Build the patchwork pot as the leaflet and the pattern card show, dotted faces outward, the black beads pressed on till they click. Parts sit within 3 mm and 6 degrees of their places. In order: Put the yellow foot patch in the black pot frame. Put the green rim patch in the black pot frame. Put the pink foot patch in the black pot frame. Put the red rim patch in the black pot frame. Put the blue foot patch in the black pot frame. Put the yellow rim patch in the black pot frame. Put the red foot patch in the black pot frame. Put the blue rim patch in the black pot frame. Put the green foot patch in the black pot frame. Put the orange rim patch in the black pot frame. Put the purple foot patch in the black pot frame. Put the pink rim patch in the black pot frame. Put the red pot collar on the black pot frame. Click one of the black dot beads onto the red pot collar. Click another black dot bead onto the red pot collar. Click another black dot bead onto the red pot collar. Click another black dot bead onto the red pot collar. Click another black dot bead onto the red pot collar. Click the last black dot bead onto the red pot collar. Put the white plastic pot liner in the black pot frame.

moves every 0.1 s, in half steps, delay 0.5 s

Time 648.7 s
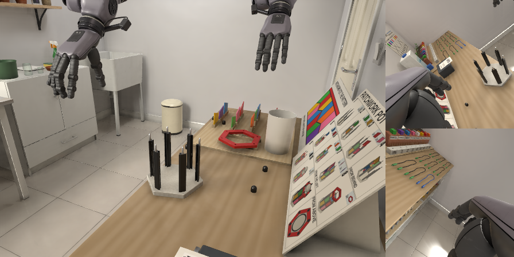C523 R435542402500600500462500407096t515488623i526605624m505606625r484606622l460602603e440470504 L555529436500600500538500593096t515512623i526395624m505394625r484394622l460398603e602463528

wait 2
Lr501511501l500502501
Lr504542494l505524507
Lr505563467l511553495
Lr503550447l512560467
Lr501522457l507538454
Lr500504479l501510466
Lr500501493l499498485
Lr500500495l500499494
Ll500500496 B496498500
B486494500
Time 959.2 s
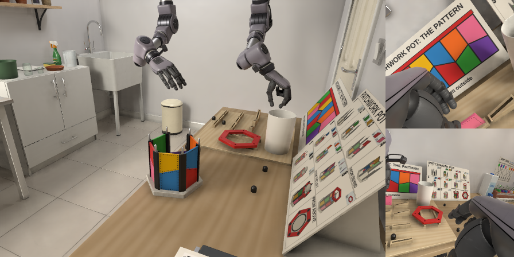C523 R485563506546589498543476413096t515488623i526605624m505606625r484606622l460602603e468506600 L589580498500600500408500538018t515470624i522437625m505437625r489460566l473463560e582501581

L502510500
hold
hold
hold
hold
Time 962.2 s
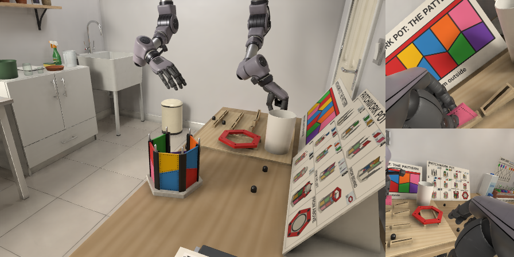C523 R485563506546589498543476413096t515488623i526605624m505606625r484606622l460602603e468506600 L590591498500600500408500538000t515461623i521447625m505447625r489460562l473463556e580503577

L498488500
L500480500r500499499l500499498
L500472500
L500466500
L500460500r500498499l500499499
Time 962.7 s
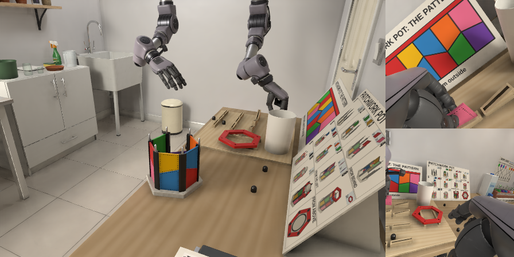C523 R485563506546589498543476413096t515488623i526605624m505606625r484606622l460602603e468506600 L589591498500600500408500538000t515462624i521447625m505448625r488459557l473462553e580503578

L502456498
L502456500
L500460500
L498464500
L498470498
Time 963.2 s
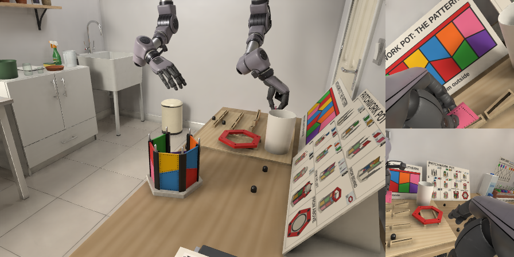C523 R485563506547589499543476413096t515488623i526605624m505606625r484606622l460602603e468506600 L589584498500600500408499538000t515462624i521447625m505448625r488458556l472461551e581502580

L500478498500502500500
L500480500500510500500
L500476500500520500500
L498470502500530500500
L496464502500536500500
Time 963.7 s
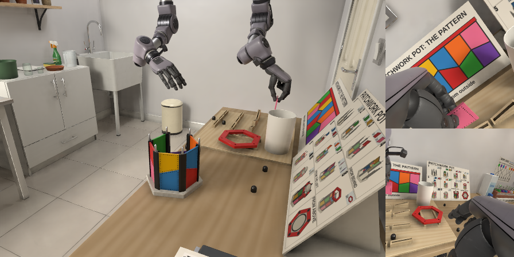C523 R485563506547589499543476413096t515488623i526605624m505606625r484606622l460602603e468506600 L589572498500600500408499538000t515462624i521447625m505448625r488457556l472460551e584500584

L490466503500536500500
L480472500500536500500
L472478498498538500500
L466484499498538500500
L462490499500538500500
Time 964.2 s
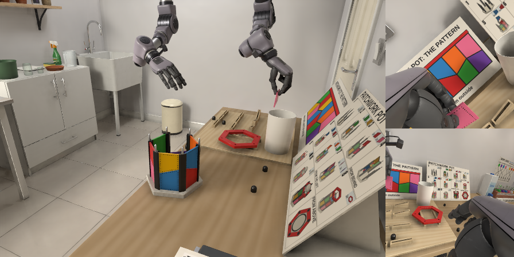C523 R485563506547589498543476413096t515488623i526605624m505606625r484606622l460602603e468506600 L589565498500600500416500554000t515462624i521447625m505448625r488457556l472460551e588498587

L460492497500538500500
L460494497500538502500
L462494499500538502500
L464494499500536500500
L464494499500538500500
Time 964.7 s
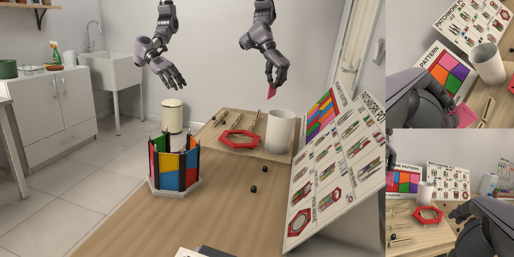C523 R485563506546589499544476413096t515488623i526605624m505606625r484606622l460602603e468506600 L582559498500600500440500580000t515462624i521447625m505448625r488457556l472460551e590494594

L462494499500538502500
L464492499500536502500
L466492499500536500500
L468492499500534500500
L472496498500528502500
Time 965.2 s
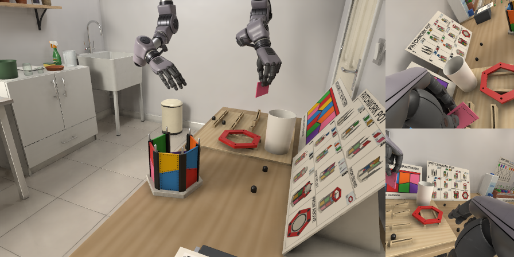C523 R485563506546589499544476413096t515488623i526605624m505606625r484606622l460602603e468506600 L572557497501600500472500596000t515462624i521447625m505448625r488457556l472460551e586493598

L478496498500520502500
L488498499500512500500
hold
hold
L500500500500500502500
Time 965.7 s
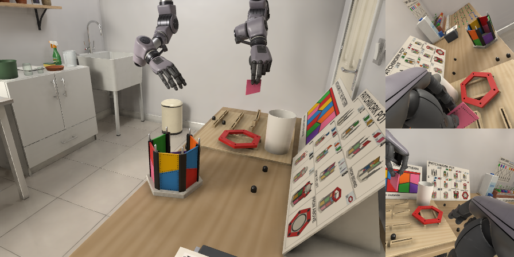C523 R485563506546589498544476413096t515488623i526605624m505606625r484606622l460602603e468506600 L562555497501600500505500600000t515462624i521447625m505448625r488457556l472460551e583493599

hold
hold
B503499500
B509497500
B517495500
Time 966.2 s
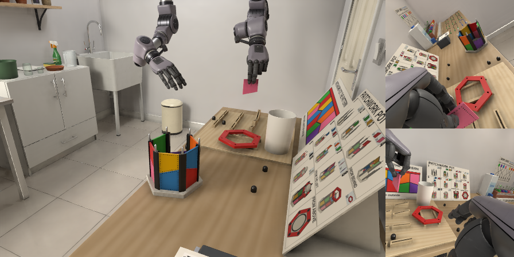C523 R485563506546589498543476413096t515488623i526605624m505606625r484606622l460602603e468506600 L560555497500600500513500599000t515461624i521447625m505448625r488457556l472460551e583494599

B526493500
B535490500
B542488500
B549485500
B554484500
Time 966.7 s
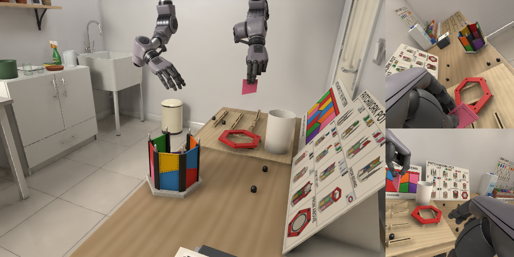C523 R484563504546589499543476413096t515488623i526605624m505606625r484606622l460602603e467506598 L558555495500600500513500599000t515462624i521447625m505448625r488457556l472460551e582494597

Lt501486495i499508497m500506497 B560483500
B563482500
B564481500
B564481500
B564481499
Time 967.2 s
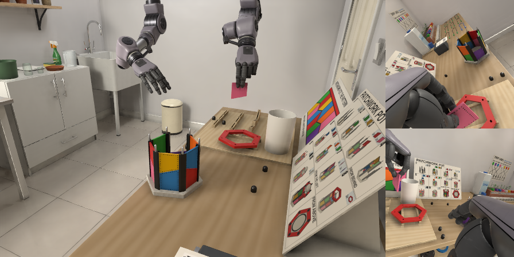C523 R469563486547589498543476413096t515488623i526605624m505606625r484606622l460602603e454506582 L544555477500600500513500599000t515462624i521447625m505448625r488457556l472460551e569494581

B564481499
B560482500
B558483500
B551485500
B545487500
